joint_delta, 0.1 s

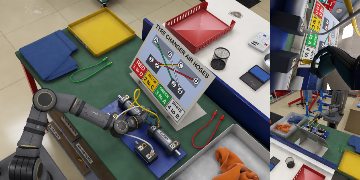R joints 134 -63 106 111 -20 -48 14, 634 -112 116, 64 -58 -51, 75 60 27, 0, tips 15 30 91, 17 44 93, 5 38 53. Torso joints 532. Base. Camera 36 -594 1315, 41 45 -80, 77 -63 4

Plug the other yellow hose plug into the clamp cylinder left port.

R503494505500509498498501t500505498i500494496m500500500 B500500500
